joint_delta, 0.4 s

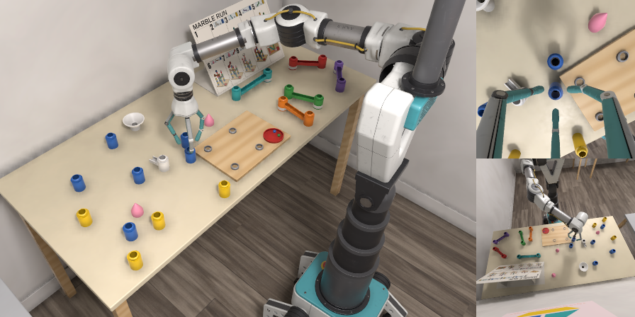R joints 88 2 -109 50 -81 73 25, 623 86 838, 0 0 -100, -92 -38 0, 56, tips 0 -35 199, 30 17 199, -30 17 199. Torso joints 376. Base. Camera -172 850 1873, 43 -56 -71, -79 -61 0

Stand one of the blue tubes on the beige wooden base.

R461488491467487467486497t500503500i498499500m502499500 B500500500
